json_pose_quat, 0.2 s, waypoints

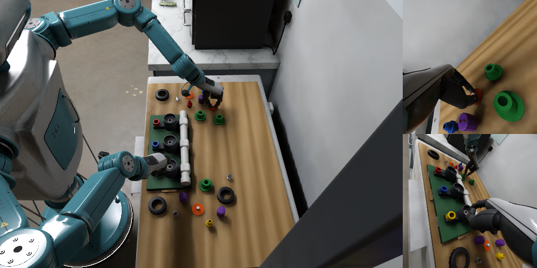R 437 -149 94, 0 0 -100, 78 62 0, 0, tips 32 78 94, 29 110 121, 5 40 64. L 650 204 33, 6 0 -100, -100 -1 -6, 2, tips 15 -35 124, 16 -59 126, 7 -45 62. Base. Camera 526 -589 900, 6 60 -80, 100 -6 3
{"right": {"position": [0.437, -0.149, 0.094], "rotation": [0.001, -0.434, -0.901, 0.000], "gripper": 0.000, "thumb": [0.032, 0.078, 0.094], "index": [0.029, 0.110, 0.121], "middle": [0.005, 0.040, 0.064]}, "left": {"position": [0.650, 0.204, 0.033], "rotation": [0.021, -0.709, 0.704, -0.022], "gripper": 0.002, "thumb": [0.015, -0.035, 0.124], "index": [0.016, -0.059, 0.126], "middle": [0.007, -0.045, 0.062]}, "base": [0.000, 0.000, 0.000]}

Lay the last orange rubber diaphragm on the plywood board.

{"right": {"position": [0.437, -0.150, 0.078], "rotation": [0.001, -0.436, -0.900, 0.000], "index": [0.029, 0.111, 0.121]}, "left": {"position": [0.650, 0.203, 0.047], "rotation": [0.019, -0.709, 0.704, -0.020], "gripper": 0.010, "thumb": [0.015, -0.030, 0.124], "index": [0.015, -0.064, 0.126], "middle": [0.007, -0.045, 0.064]}, "base": [-0.001, 0.000, 0.000]}
